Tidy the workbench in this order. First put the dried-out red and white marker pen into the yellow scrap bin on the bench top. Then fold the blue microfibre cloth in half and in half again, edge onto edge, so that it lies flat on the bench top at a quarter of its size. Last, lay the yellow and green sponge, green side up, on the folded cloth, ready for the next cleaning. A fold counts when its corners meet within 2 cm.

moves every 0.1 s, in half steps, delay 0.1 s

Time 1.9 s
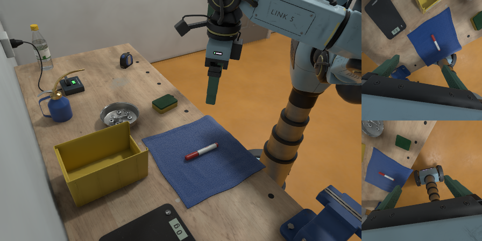C541 R531583493499600501522500597110e579542549 L524586385500600499522500598110e592548359

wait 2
L501504494500498500500
L503508488498494499500
L506514478497488501500
L508522472496484500500e515510488
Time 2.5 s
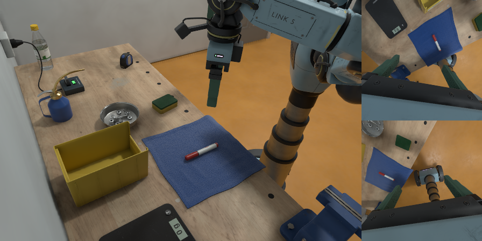C541 R531583493499600501522500597110e579542549 L525588382500600498517502599110e593549358

L512528465496480500500e517512487
L514534462495476501500e519518484
L516542458493474500500e520526479
L517550457493472500500e520530479
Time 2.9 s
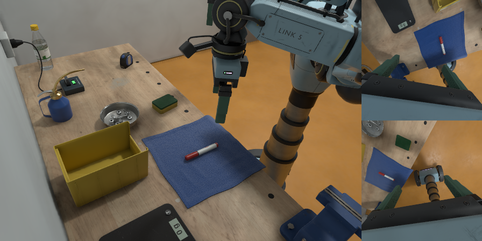C541 R531583493499600501522500597110e579542549 L528595374501600494500506600110e597553355

L519556458494472499500e520534479
L520562460494470499500
L520570468493470500500
L517576475493470500500e513548480
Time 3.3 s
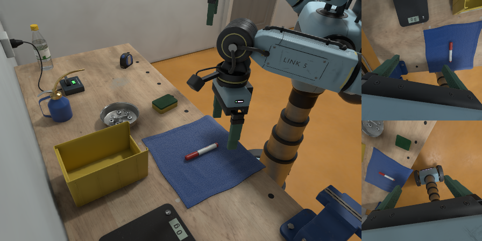C541 R531583493499600501522500597110e579543549 L532609366503599490478510597110e601561350

L516578486493472500500e507554481
L512582496493474500500e503556483
L509584508493478503500e498554487
L505580519492480505500e492556490
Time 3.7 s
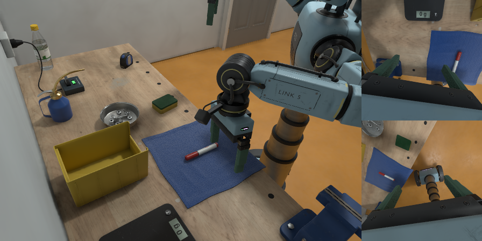C541 R531583493499600501522500597110e579543549 L534627364504599486460515590110e602573346

L502576532494482506500e484554495
L497572543493486507500e480550497
L492566551494490510500e472550499
L488556558495492511500e467544504
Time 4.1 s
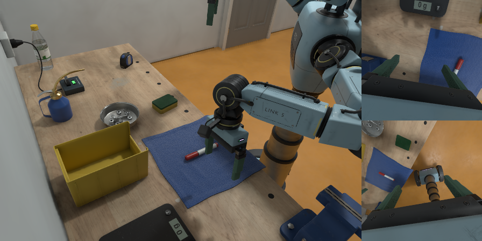C541 R531583493499600501522500597110e579542549 L534642373500598481449517585110e598584346

L488550563494494513500
L488544565496498514500
L487534567497500517500e463530510
L487526567497500517500e462522512
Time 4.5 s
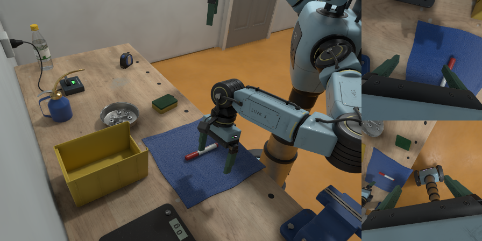C541 R531583493499600501522500597110e579542549 L531652387490597477446514583110e590592348

L486518564498500518500e461512514
L489514561498502518500e464502513
L493508554498504518500e468500513
L493506550500504516500e471500513
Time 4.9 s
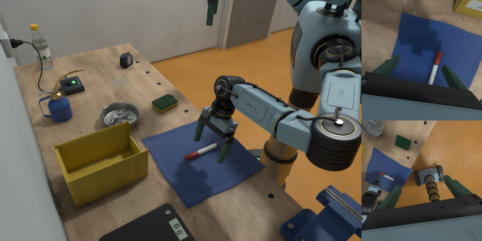C541 R531583493499600501522500597110e579542549 L528655400477594476445508583110e582594352

L495504544501502514500e471494513
L496500537500502512500e474490512
L497498531501504510500e482496510
L499500525501504510500e486496508
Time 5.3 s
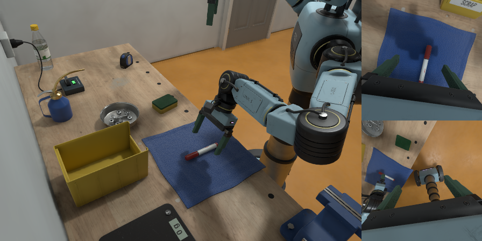C541 R531583493499600501522500597110e579543549 L527655408467591476446503584110e577593355

L500500519500502507500e490498505
L500498512500500504500e491494504
L500500507501500503500e497498501
hold
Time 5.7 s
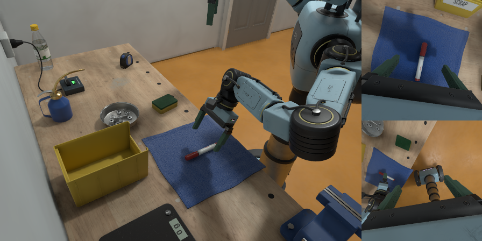C541 R531583493499600501522500597110e579542549 L527655411463590477447500585110e575592356

hold
hold
hold
L498518499500500500460
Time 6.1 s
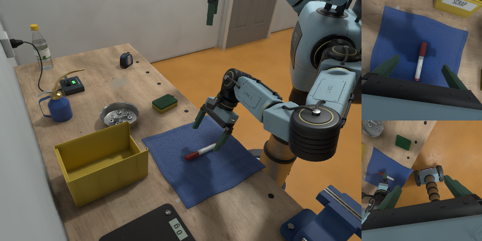C541 R531583493499600501522500597110e579542549 L527655411463590477447500585110e575592356

L497540498500500500460
L495554497500500500460
L495558497500500500473
L498550496
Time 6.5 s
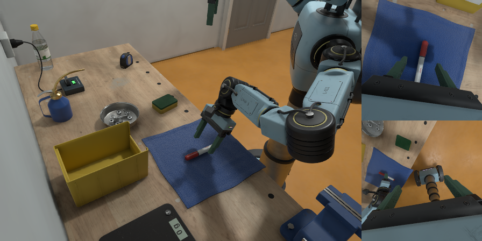C541 R531583493499600501522500597110e579542549 L526665411463590477447500585060e574595357

L498536496
L498520499
hold
hold
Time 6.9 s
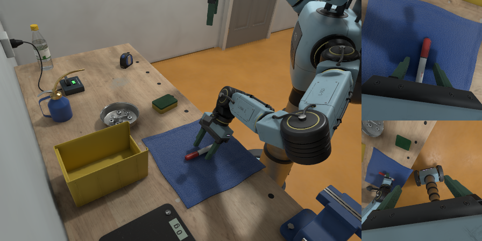C541 R531583493499600501522500597110e579542549 L526670410463590477447500585060e573597357

hold
L500502500501500498476
L500506500
L499510502
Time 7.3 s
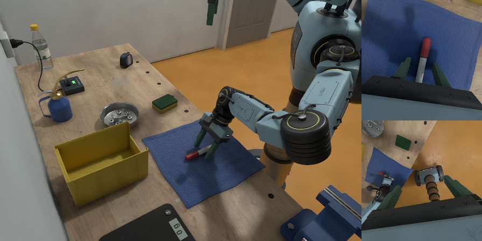C541 R531583493499600501522500597110e579542549 L526671410464590477447500585041e573597357

L499512502
L497512501
L500500500
hold
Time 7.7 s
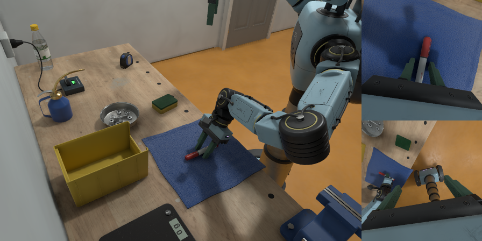C541 R532583493499600501522500597110e579542549 L526672410463590477447500585036e572598358

hold
hold
hold
hold
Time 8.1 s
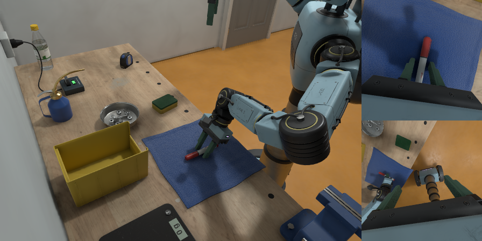C541 R531583493499600501522500597110e579542549 L526672410463590477447500585036e573598358

L498498499
L498494499500500500490
L498496499500500500490
L499498502500500500490
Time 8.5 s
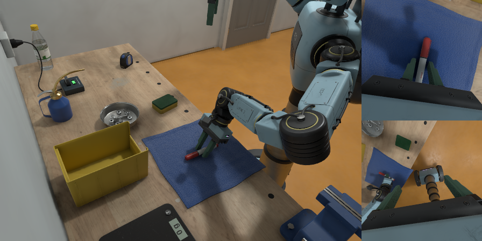C541 R531583493499600501522500597110e579542549 L525671410464590477447500585026e573597358

L500500500500500500483
L500500500
hold
L500498500
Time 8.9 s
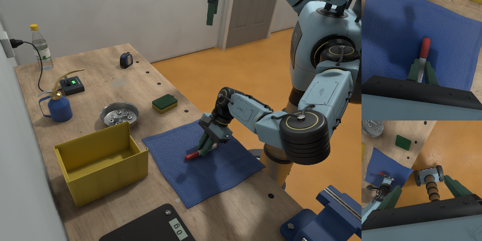C541 R531583493499600501522500597110e579542549 L525671410464590477447500585016e573597358

L500488500500500500494
L500476500
L500462500
L500454500
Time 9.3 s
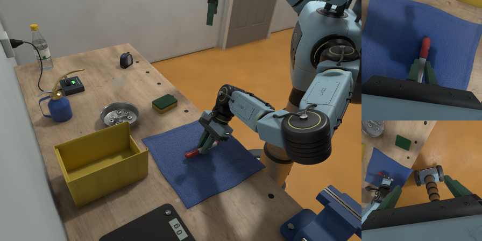C541 R531583493499600501522500597110e579542549 L525666410464590477447500585016e574596357

L500468500
L500490500
hold
hold
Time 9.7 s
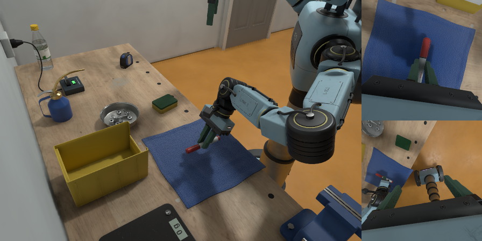C541 R531583493499600501522500597110e579542549 L525662410464590477447500585016e574595356

L478482501
L453464500499500502500
L426456499
L409454496
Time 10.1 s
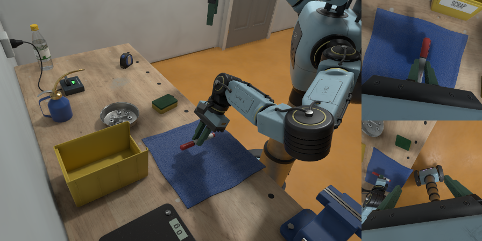C541 R531583493499600501522500597110e579542549 L516656410463590477447500585016e571593358

L399464492e462484528
L394476489
L392484485
L391488478
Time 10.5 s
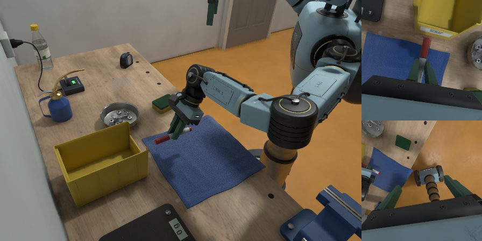C541 R531583493499600501522500597110e579543549 L494650408464590477447500585016e563591365

L396494467
L399498455
L402502445
L404504442498500503500e468502541
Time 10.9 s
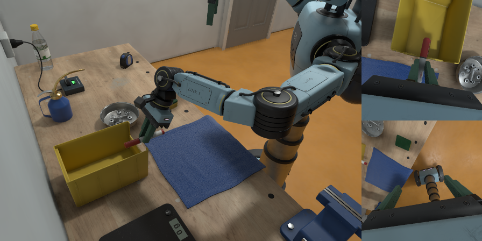C541 R531583493499600501522500597110e579543549 L472649399464590477447500585016e555592373

L409504442e463502550
L416508446
L443522463
L472532481
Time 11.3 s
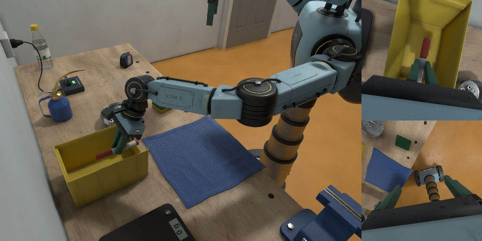C541 R531583493499600501522500597110e579542549 L455651389463590477447500585016e548594384

L492524490
hold
L500500500
L500500500
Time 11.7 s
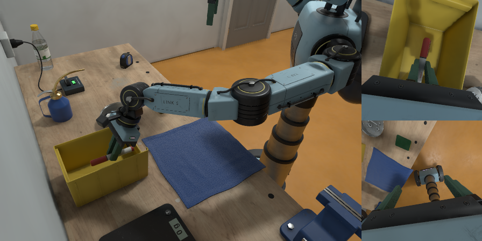C541 R531583493499600501522500597110e579542549 L454654388463590476447500585016e547595386

L500504500
L501520498
L500538500
L500550500501498498500
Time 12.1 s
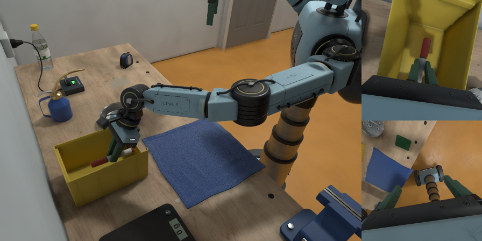C541 R531583493499600501522500597110e579542549 L454658388463590476447500585016e547597387

L500550500
L500544500
L501534498
L500528500
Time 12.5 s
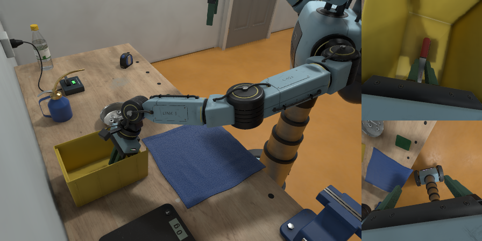C541 R531583493499600501522500597110e579542549 L454668387464590476446500584016e546602389

L500522500
L500514500
hold
hold
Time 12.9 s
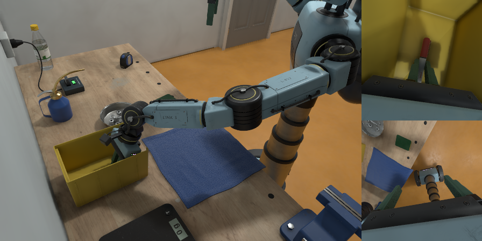C541 R531583493499600501522500597110e579542549 L454671387464590477446500584016e546604391

L500500500500500500515
hold
hold
hold
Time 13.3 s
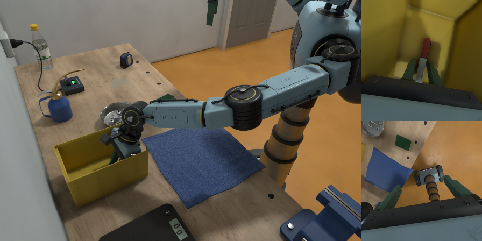C541 R531583493499600501522500597110e579542549 L454671387464590477446500584031e546604390

L500498500500500500506
hold
hold
L500498500
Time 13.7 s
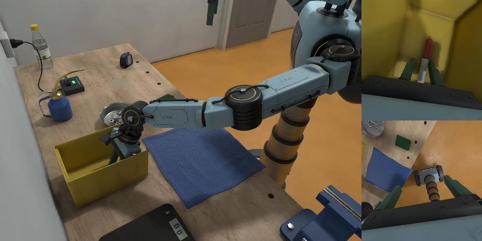C541 R531583493499600501522500597110e579542549 L454670387464590477446500584037e546604390

L502484501
L507460504
L514432508e512458465
L520412513
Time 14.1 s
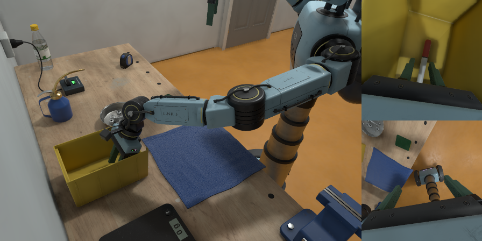C541 R531583493499600501522500597110e579542549 L456662388464590477446500584037e547599386

L536412522498504499506
L557432537498514496500
L576456549495522492500
L586478555494526491500
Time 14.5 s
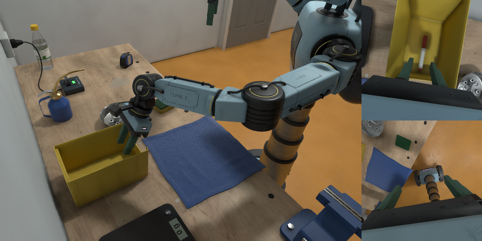C541 R531583493499600501522500597110e579542549 L467647395463590478454503589043e554591375

L585494557494528491500
L579502555494532491500e521490473
L569508552492534490500
L561510549491534488500
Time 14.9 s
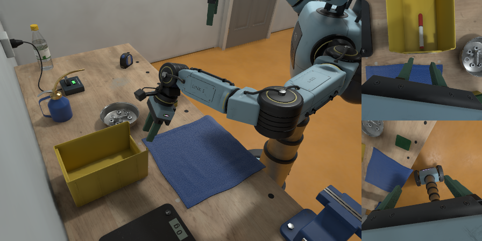C541 R531583493499600501522500597110e579543549 L484647407464591481476511596043e559590368

L557512549491534488500
L557512549492534490500
L557512549492534490500
L556512546492534490500
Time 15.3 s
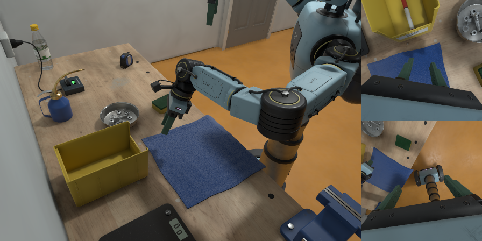C541 R531583493499600501522500597110e579543549 L496649417466593484502518598043e560590368

L557512549492534490500
L555510548492534490500
L557510549492534490500e488494512
L558512547492534490500
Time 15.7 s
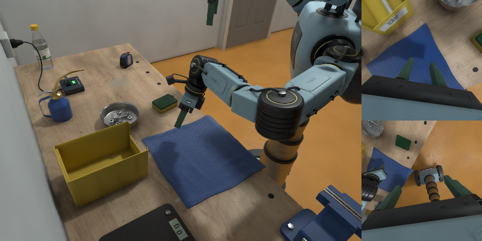C541 R531583493499600501522500597110e579543549 L508652428469594486528523593043e559590369

L556510546490534489500
L556512546491534488500
L557512549493534489500
L556512546492534490500
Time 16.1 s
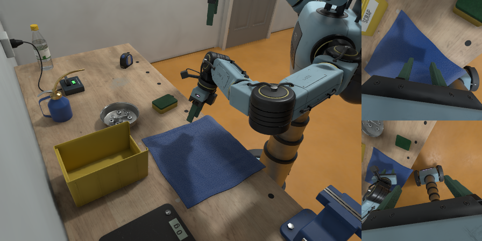C541 R531583493499600501522500597110e579543549 L520654438473595487552526581043e555590374

L556510546492534490500
L558510547492534490500
L556512546492534490500e473498540
L555514545492534490500
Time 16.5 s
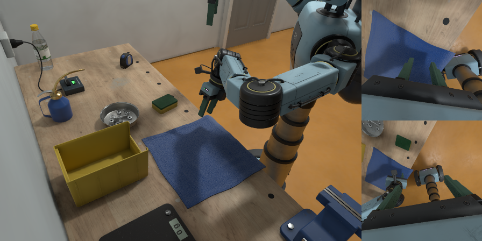C541 R531583493499600501522500597110e579543549 L532656448476596488573526563043e550591381

L550528540494528491500
L543550533496518495500
L532560524498508496500
L521554515
